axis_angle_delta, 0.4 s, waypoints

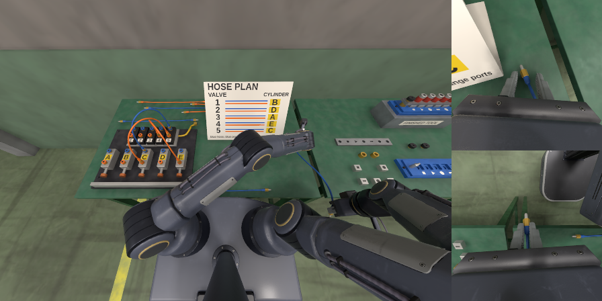R 122 -393 133, 3 1 -100, -9 100 0, 10. L 493 -363 30, 54 -21 -81, -35 -93 0, 35. Base. Head 0 60. Camera 38 -3 714, 50 0 -87, 0 -100 0

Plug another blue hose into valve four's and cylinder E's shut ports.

right position: 0.0 0.0 0.0; rotation: -0.19 0.79 0.59 0.3; gripper: 0.0
left position: 0.2 0.0 -0.8; rotation: -0.88 -0.47 0.09 0.1
base: 0.0 0.0 0.0
